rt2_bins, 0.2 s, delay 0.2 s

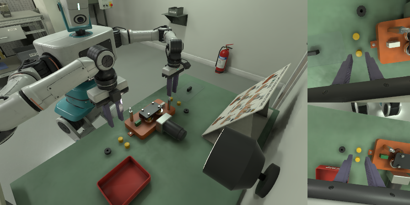R 365 -196 134, 0 0 -100, 29 96 0, 36. L 459 175 60, 0 -1 -100, -29 -96 1, 36. Base. Camera 692 -508 575, -35 69 -64, 89 45 -1

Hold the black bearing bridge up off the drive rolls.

0 128 128 128 128 128 128 184 127 128 147 128 128 128 184 128 128 128
